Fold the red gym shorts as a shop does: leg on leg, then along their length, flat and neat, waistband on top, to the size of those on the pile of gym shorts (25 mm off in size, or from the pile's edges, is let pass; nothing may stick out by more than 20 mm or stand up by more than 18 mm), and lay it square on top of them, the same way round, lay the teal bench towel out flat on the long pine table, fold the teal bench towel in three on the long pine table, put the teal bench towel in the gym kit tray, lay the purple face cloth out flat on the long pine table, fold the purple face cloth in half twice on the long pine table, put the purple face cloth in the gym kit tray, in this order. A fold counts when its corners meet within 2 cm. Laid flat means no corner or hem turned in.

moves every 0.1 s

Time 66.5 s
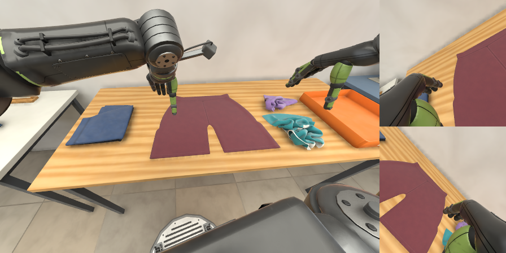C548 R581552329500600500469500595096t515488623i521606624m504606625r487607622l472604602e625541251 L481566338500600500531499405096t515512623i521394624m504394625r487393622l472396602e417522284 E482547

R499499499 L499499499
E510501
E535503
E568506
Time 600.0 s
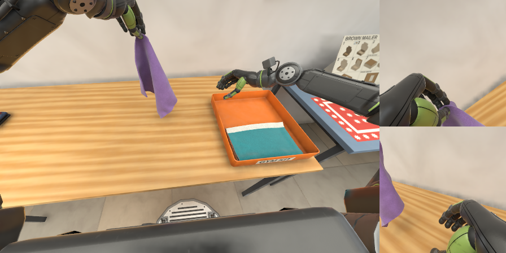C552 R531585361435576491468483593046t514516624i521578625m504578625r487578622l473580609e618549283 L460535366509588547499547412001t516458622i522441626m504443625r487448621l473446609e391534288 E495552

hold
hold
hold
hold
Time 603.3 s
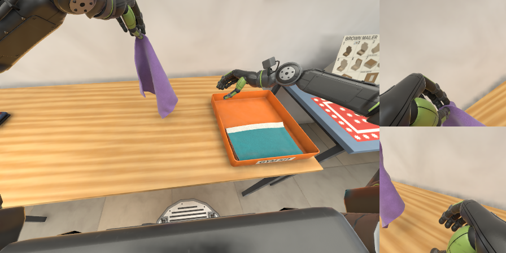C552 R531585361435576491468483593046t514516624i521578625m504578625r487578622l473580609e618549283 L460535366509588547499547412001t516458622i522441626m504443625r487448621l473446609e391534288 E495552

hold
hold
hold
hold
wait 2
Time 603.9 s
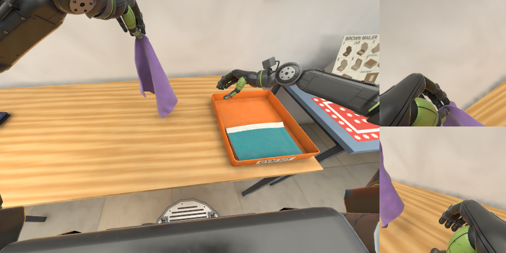C552 R531585361435576491468483593046t514516624i521578625m504578625r487578622l473580609e618549283 L460535366509588547499547412001t516458622i522441626m504443625r487448621l473446609e391534288 E495552

hold
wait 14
R499499498500499500500 L499499497500504500500
R498498498500498500500 L500499495500507500500e493501494
R498498497500498500500 L499499494500509500500
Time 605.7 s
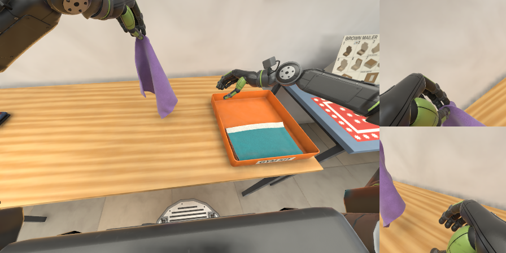C552 R530584361435575490466483592046t514516624i521578625m504578625r487578622l473580609e618549283 L460535365512588546493547412001t516458622i522441626m504443625r487448621l473446609e390534287 E495552

R499498497500498500500 L499498494500510500500
R499499497500497500500 L500499494500510500500
R498499497500497500500 L500498494501511500500
R498498497500497500500 L500499493500512500500
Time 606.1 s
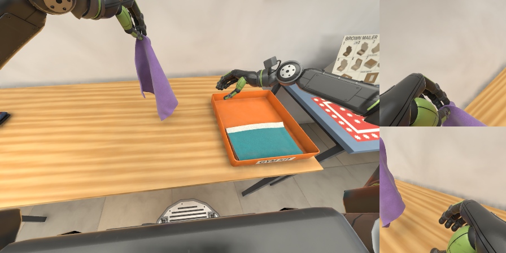C552 R530584360436575488462483591046t514516624i521578625m504578625r487578622l473580609e617550283 L461534363519588544479547414001t517458622i522441626m504443625r487448621l473446609e387536284 E495552

R498498496500497500500 L499499493500512499500
R498498496500496500500 L500499493500513499500
R498498496500496500500 L500499492500514500500
R499498496500496500500 L500499492500514500500
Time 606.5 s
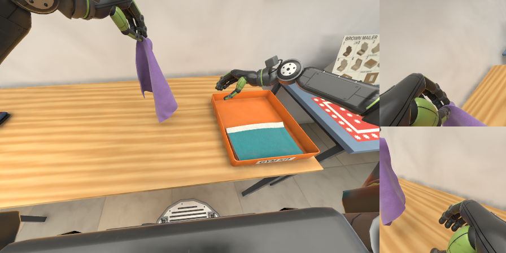C552 R530584359436575484457483589046t514516624i521578625m504578625r487578622l473580609e617551284 L461534360528588539462547420000t517458622i522441626m504443625r487448621l473446609e384539282 E495552

R499498496500496500500 L500500492500514500500
R498498496500496500500 L500499492500515500500
R498498496501496500500 L501499492500516500500
R498499496500496500500 L501499492500516500500
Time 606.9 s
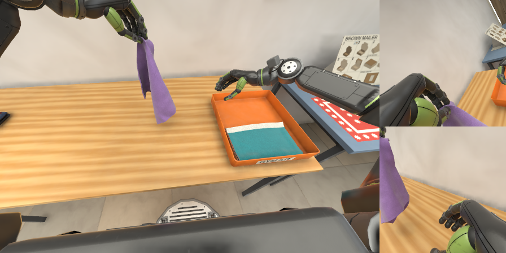C552 R529584357437576481452482586046t514516624i521578625m504578625r487578622l473580609e617552284 L462534356535588532446547430000t518458622i522441626m504444625r487448621l473446609e382542281 E495552

R498498496500496500500 L501500491500516500500
R498498496500496500500 L501499491500516500500
R499498496500496500500 L501499492500516500500
R499498496500496500500 L501499492500516500500i499513496e505505506
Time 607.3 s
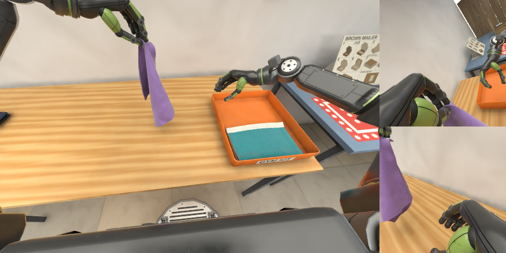C552 R529584356439575476447483583046t514516624i521578625m504578625r487578622l473580609e616552285 L463534353542588522431547445000t518458622i522441626m504444625r487448621l473446609e383546283 E495552

R499498496500496500500 L501499492500517500500e507503508
R498498496500496500500 L502499491500517500500e509503510
R498498495500496500500 L502499491500516500500r500501500l500501500
R498499495500496500500 L501500492500516500500
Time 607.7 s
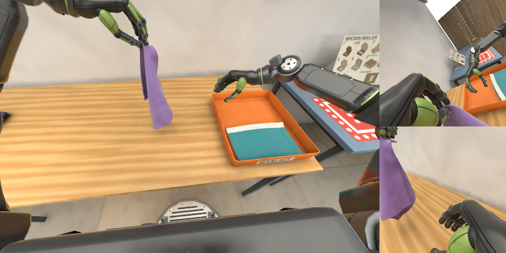C552 R528583354440575473442483580046t514516624i521578625m504578625r487578622l473580609e616553286 L464535349546588512420547464000t518458622i522442626m504444624r487448621l473446609e386547286 E495552

R498498496500495500500 L501499492500516500500
R498498496500495500500 L502499492499516500500
R498498496500496500500 L502499492499516500500
R499498496501496500500 L502499492500516500500
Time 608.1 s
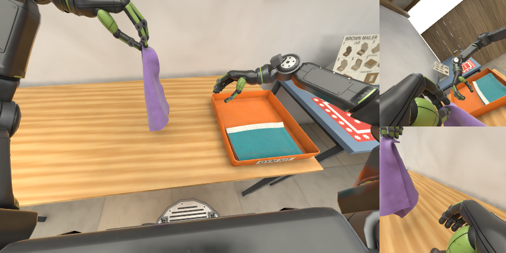C552 R528583353442575469437483576046t514516624i521578625m504578625r487578622l473580609e615553287 L464535346548588500413547484000t518458622i522442626m504445624r487449621l473447609e392548291 E495552

R499498496501496500500 L502499492500515500500t499486495m500504499
R498498496500496500500 L502499492500515500500
R498498495500496500500 L501499492500515500500i498513495
R498498496500497500500 L501499493500514500500t499486494m500504498r500501500l500501500
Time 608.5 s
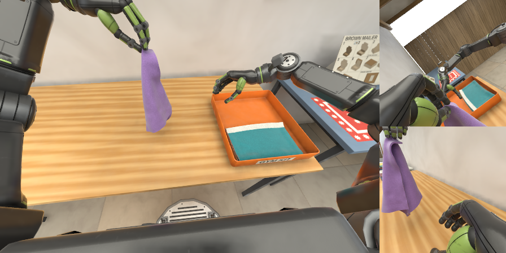C552 R527583351444575466433482572046t514516624i521578625m504578625r487578622l473580609e614554288 L465535343547588489412547504000t518457623i522441626m504445625r487449621l473447609e398548295 E495552

R498498496500497500500 L502499493500514500500i498514495
R498498496500496500500 L502499492500513501500
R499499497500497500500 L502499493500512501500e514492507
R499499497500497500500e498498503 L501499493500512500500e513493506
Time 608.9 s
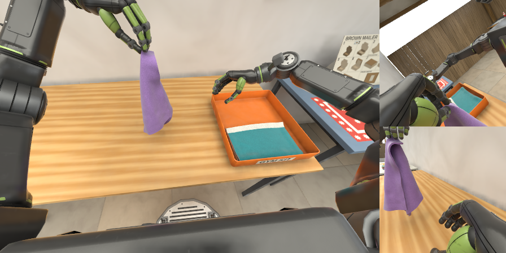C552 R527582350445575463429483569046t514516624i521578625m504578625r487578622l473580609e613554289 L466534340543588481414547520000t518457623i521441626m504446624r487449621l473448609e404545299 E495552

R498498496500497500500 L501499493500512500500
R498497496500497500500 L501499494500511500500
R498498497500497500500 L501499494500510500500
R499499497 L501499494500509500500
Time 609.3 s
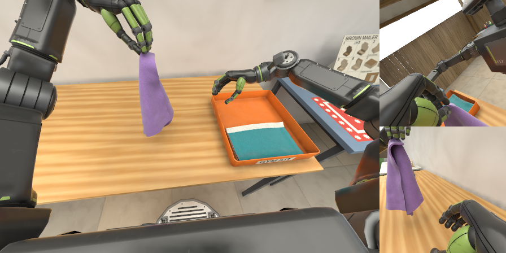C552 R527582349447575461426483565046t514516624i521578625m504578625r487578622l473580609e612553290 L466534337540588474419547534000t518457623i521441626m504446624r487449621l473448609e409543301 E495552

R499499497500498500500 L501499495500508500500
L500499496500505500500
hold
hold
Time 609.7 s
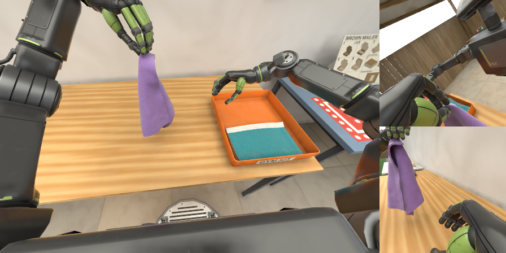C552 R527582349448575460426483564046t514516624i521578625m504578625r487578622l473580609e612554290 L467534336539588472421547539000t518457623i521441626m504446624r487449621l473448609e412543302 E495552

hold
hold
hold
hold
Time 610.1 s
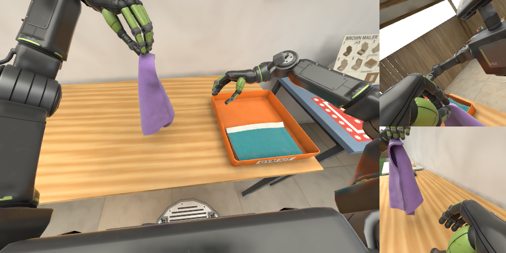C552 R527582349448575460426483564046t514516624i521578625m504578625r487578622l473580609e612554290 L467534337538588472421547539000t518457623i521441626m504446624r487449621l473448609e412543302 E495552

hold
hold
hold
hold
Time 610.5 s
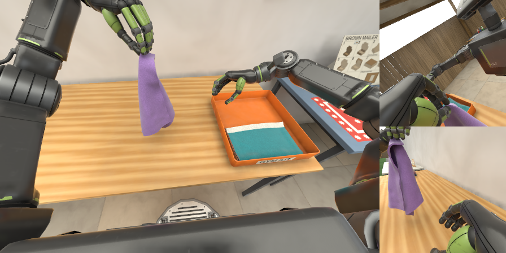C552 R527582349448575460426483564046t514516624i521578625m504578625r487578622l473580609e612554290 L467534337538588472421547539000t518457623i521441626m504446624r487449621l473448609e412543302 E495552

hold
hold
hold
hold
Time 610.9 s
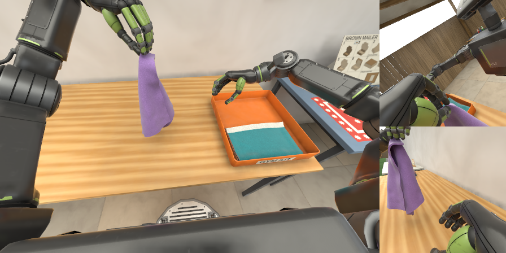C552 R527582349448575460426483564046t514516624i521578625m504578625r487578622l473580609e612554290 L467534337538588472421547539000t518457623i521441626m504446624r487449621l473448609e412543302 E495552

hold
hold
hold
hold
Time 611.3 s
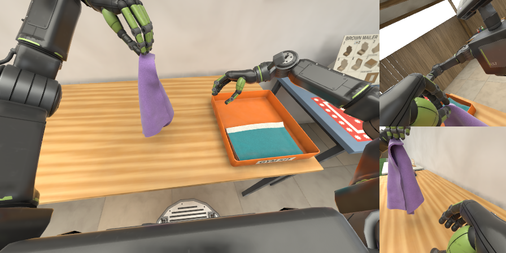C552 R527582349448575460426483564046t514516624i521578625m504578625r487578622l473580609e612554290 L467534337538588472421547539000t518457623i521441626m504446624r487449621l473448609e412543302 E495552

hold
hold
hold
hold
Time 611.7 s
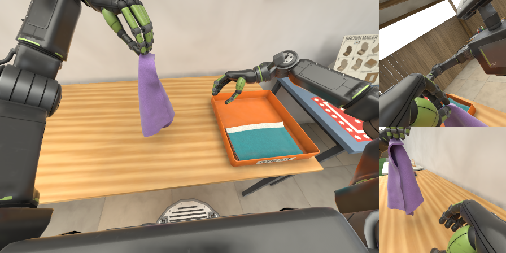C552 R527582349448575460426483564046t514516624i521578625m504578625r487578622l473580609e612554290 L467534337538588472421547539000t518457623i521441626m504446624r487449621l473448609e412543302 E495552

hold
hold
hold
hold
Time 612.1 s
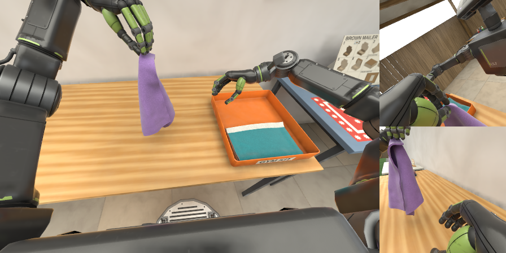C552 R527582349448575460426483564046t514516624i521578625m504578625r487578622l473580609e612554290 L467534337538588472421547539000t518457623i521441626m504446624r487449621l473448609e412543302 E495552

hold
hold
R497499499i500499500m500499500
R491499499497500501500l500499500
R485500499493500503500t501501500r500498500l500498500
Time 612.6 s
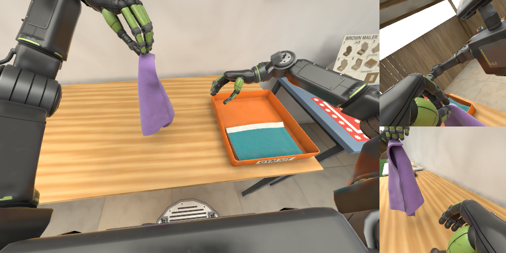C552 R524582349447573457426484565046t514516624i521577625m504577625r487578622l473580609e611554291 L467534337538588472421547539000t518457623i521441626m504446624r487449621l473448609e412543302 E495552

R480501499489501505500t501505500i500497500m500499500
R476501498488501506500t500503500m500498500r500497500l500498500
R473502497487501507500t500505500i500497500e486516513
R471503497486501507500t500501500m500497500r500498500l500498500e483523514
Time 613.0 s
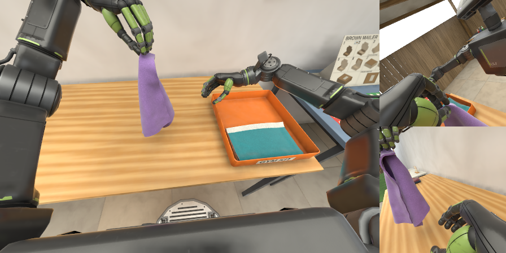C552 R514583347440559446428490568039t515521624i521574625m504575625r487575622l473577609e607558296 L467534337538588472421547539000t518457623i521441626m504446624r487449621l473448609e412542302 E495552

R471505496485502507500t500504500i500497500m500499500e483526512
R470504496485502507500t500501500i500498500m500497500r500498500l500497500e483525510
R470505495485501507500t500504500i500497500m500499500r500498500e482524509
R471506494485501507500t500501500i500499500m500497500r500497500l500497500e482527506
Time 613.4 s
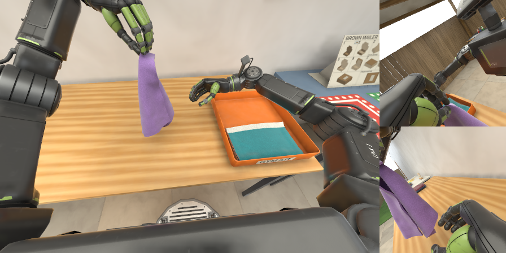C552 R501584345434539436430498571034t515523624i521571625m504573625r488573622l473575609e600568300 L467534336538588472421547539000t518457623i521441626m504446624r487449621l473448609e412542302 E495552

R473509489486502507500t500503500i500498500m500499500e486529501
R476511483488503507500t500500501m500498500r500498500l500498500e492529495
R479511480490503506500t500503500i500497500
R483510480492503505500t500499500i499500500
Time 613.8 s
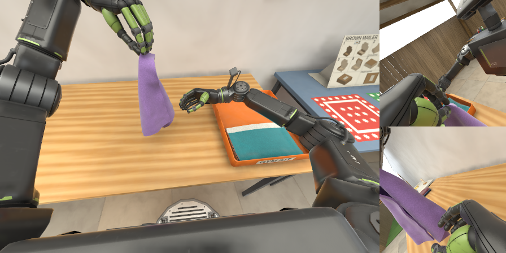C552 R491588339429521433432504574030t515525625i521569625m504571625r488571622l473572609e596580299 L467534336539588472421547539000t518457623i521441626m504446624r487449621l473448609e412543302 E495552

R490507487495501503500i500501500m500499500
Ri500501500
hold
hold
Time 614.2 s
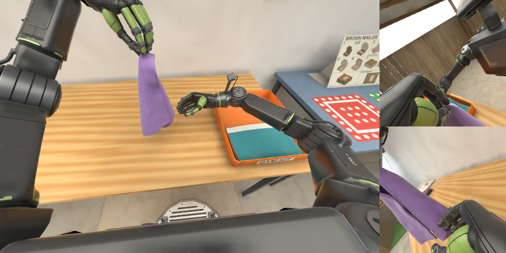C552 R490590337428517433433506574031t515524624i521570625m504570625r488571622l473572609e596582298 L467534337539588472421547538000t518457623i521441626m504446624r487449621l473448609e412543302 E495552

hold
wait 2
L500499499
hold
hold
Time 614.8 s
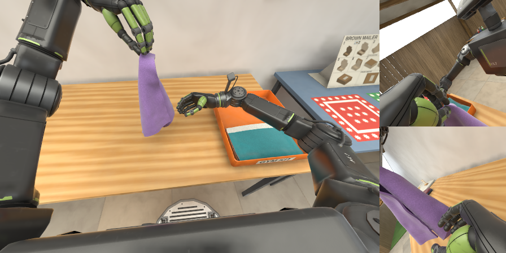C552 R490590337428517433433505574031t515524624i521570625m504570625r488571622l473572609e596582298 L467534337539588472421547539000t518457623i521441626m504446624r487449621l473448609e412542302 E495552

hold
R500499499
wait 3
R495501498
R490503497
R485504495
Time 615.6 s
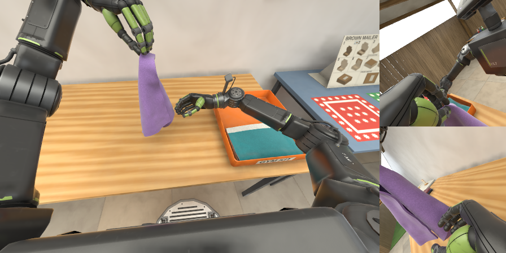C552 R487591336428517433433505574031t515524624i521570625m504570625r488571622l473572609e594583298 L467534337538588472421547539000t518457623i521441626m504446624r487449621l473448609e412542302 E495552

R484503494
R484503492
R484503491
R485503490
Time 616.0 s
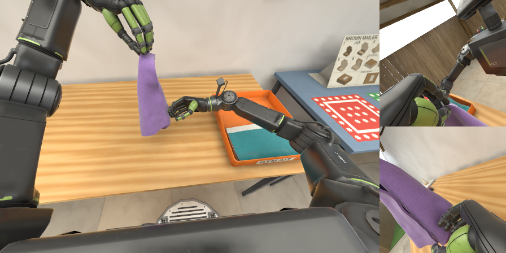C552 R480592333428517433433505574031t515524624i521570625m504570625r488571622l473572609e591585300 L467534337539588472421547539000t518457623i521441626m504446624r487449621l473448609e413542302 E495552

R487503489
R489502488
R491501489
R495500493
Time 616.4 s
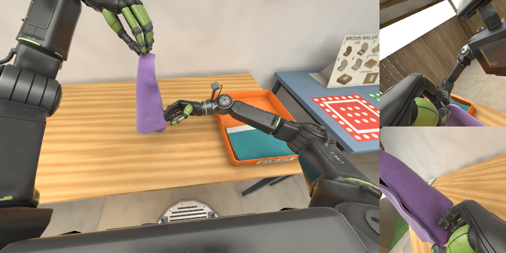C552 R476593329428517433433505574031t515524624i521570625m504570625r488571622l473572609e590586300 L467534337539588472421547539000t518457623i521441626m504446624r487449621l473448609e413542302 E495552

hold
hold
hold
hold
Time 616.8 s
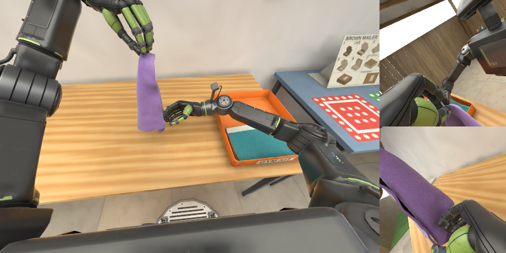C552 R476593329428517433433505574031t515524624i521570625m504570625r488571622l473572609e590586300 L467534337539588472421547538000t518457623i521441626m504446624r487449621l473448609e413542302 E495552

hold
hold
hold
hold
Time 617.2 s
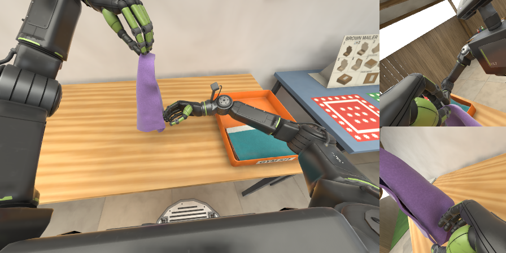C552 R476593329428517433433505574031t515524624i521570625m504570625r488571622l473572609e590586300 L467534337539588472421547539000t518457623i521441626m504446624r487449621l473448609e413542302 E495552

hold
hold
hold
hold
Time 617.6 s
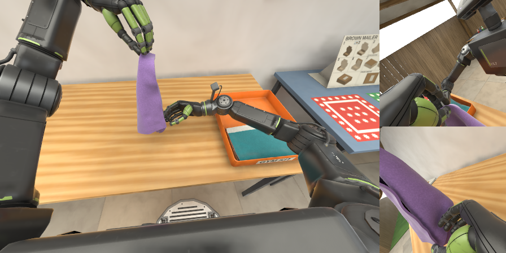C552 R476593329428517433433505574031t515524624i521570625m504570625r488571622l473572609e590586300 L467534337539588472421547539000t518457623i521441626m504446624r487449621l473448609e413542302 E495552

hold
hold
hold
hold
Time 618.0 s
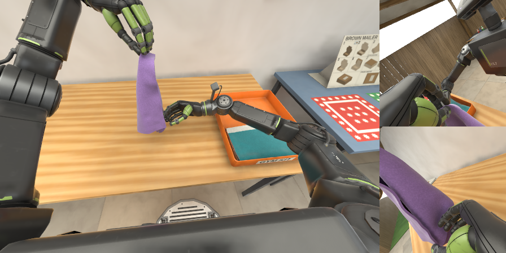C552 R476593329428517433433505574031t515524624i521570625m504570625r488571622l473572609e590586300 L467534337539588472421547539000t518457623i521441626m504446624r487449621l473448609e413542302 E495552

hold
hold
hold
hold
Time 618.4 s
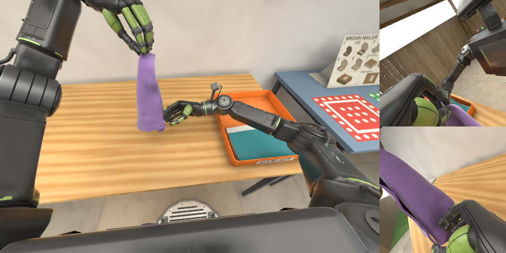C552 R476593329428517433433505574031t515524624i521570625m504570625r488571622l473572609e590586300 L467534337539588472421547539000t518457623i521441626m504446624r487449621l473448609e413542302 E495552

hold
hold
hold
hold
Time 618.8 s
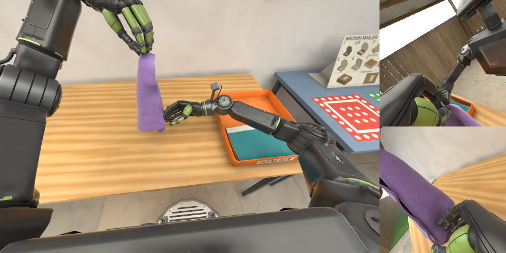C552 R476593329428517433433505574031t515524624i521570625m504570625r488571622l473572609e590586300 L467534337539588472421547539000t518457623i521441626m504446624r487449621l473448609e413542302 E495552

hold
hold
hold
hold
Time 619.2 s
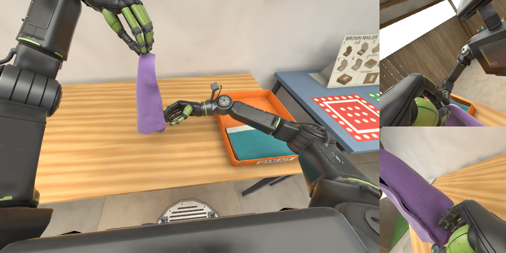C552 R476593329428517433433505574031t515524624i521570625m504570625r488571622l473572609e590586300 L467534337539588472421547539000t518457623i521441626m504446624r487449621l473448609e413542302 E495552

hold
R500499498500502500500t500499500i500501500m500501500r500501500l500501500
R498501490500508500500
R495503482500514499500t500498500i500502500m500502500r500502500l500502500e518490493
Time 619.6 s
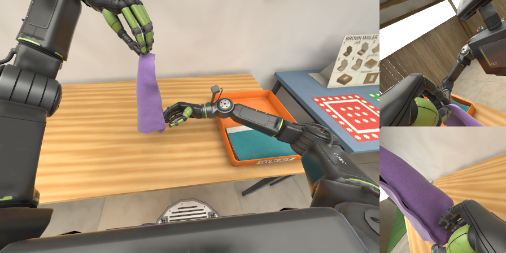C552 R475594326423517439439506579033t515523624i521571625m504571625r488571622l473573609e592586298 L467534337539588472421547538000t518457623i521441626m504446624r487449621l473448609e413542302 E495552

R492503477500516499500e517480498
R489503477501516500500e509469508
R492502485501511501500
R497499494
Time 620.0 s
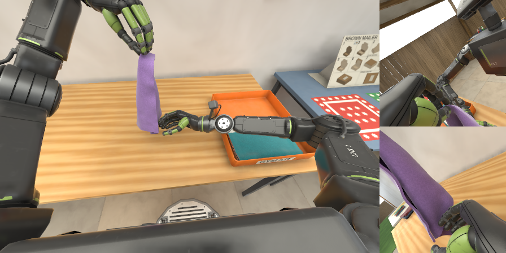C552 R471595320413517454454505589035t515522624i521572625m504572625r488573622l472574609e597575300 L467534337539588472421547538000t518457623i521441626m504446624r487449621l473448609e413542303 E495552

hold
hold
hold
R500499499
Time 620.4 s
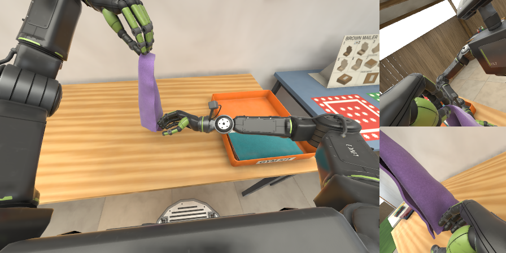C552 R471595320413517454454505589035t515522624i521572625m504572625r488573622l472574609e597574300 L467534337538588472421547539000t518457623i521441626m504446624r487449621l473448609e413542303 E495552

hold
hold
hold
hold
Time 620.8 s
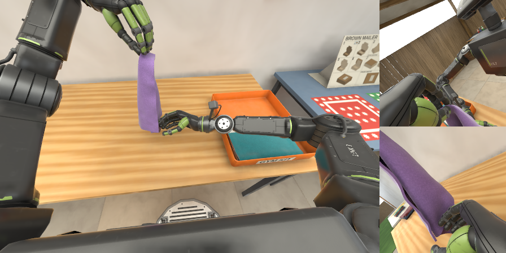C552 R471595320413517454454505589035t515522624i521572625m504572625r488573622l472574609e597575300 L467534337539588472421547539000t518457623i521441626m504446624r487449621l473448609e413542303 E495552

hold
hold
hold
R501498502500499500500
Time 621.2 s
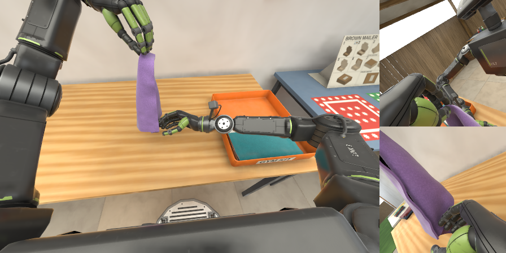C552 R471595320413517454454505589035t515522624i521572625m504572625r488573622l472574609e597575300 L467534337539588472421547539000t518457623i521441626m504446624r487449621l473448609e413542303 E495552

R503497505500497500500
R505497507500496500500
R506498508500496500500
R506497509500496500500
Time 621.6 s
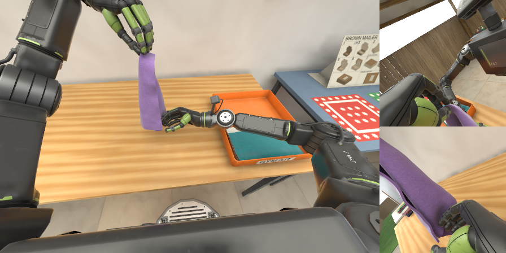C552 R473595324416518449449505586035t515522624i521572625m504572625r488573622l472574609e597581297 L467534337539588472421547539000t518457623i521441626m504446624r487449621l473448609e413542303 E495552

R506496510500496500500
R508496510500496500500
R509496510500495500500
R510496510500496500500
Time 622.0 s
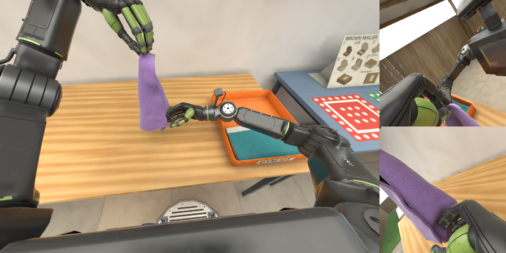C552 R477593328419517444444505583035t515522624i521572625m504572625r488573622l472574609e596585296 L467534337539588472421547539000t518457623i521441626m504446624r487449621l473448609e413542303 E495552

R511496511500497500500
R513496511500498500500
R513497510500498500500
R512496510500498500500
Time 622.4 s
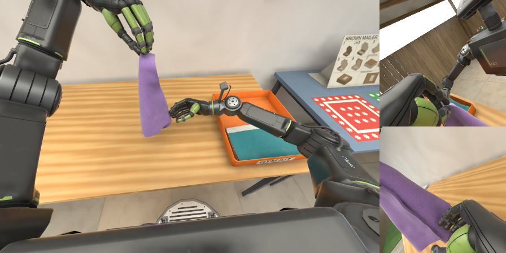C552 R483592333421517441441506581035t515522624i521572625m504572625r488573622l472574609e596585296 L467534337539588472421547539000t518457623i521441626m504446624r487449621l473448609e413542303 E495552

R511495509500498500500
R509494507
R507493505
R506491504
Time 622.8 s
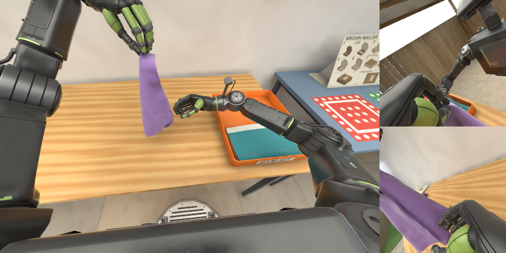C552 R486590336422517440440506580035t515522624i521572625m504572625r488573622l472574609e597585296 L467534337539588472421547539000t518457623i521441626m504446624r487449621l473448609e412542302 E495552

R505489504
R504486503
R504485503
R503485502
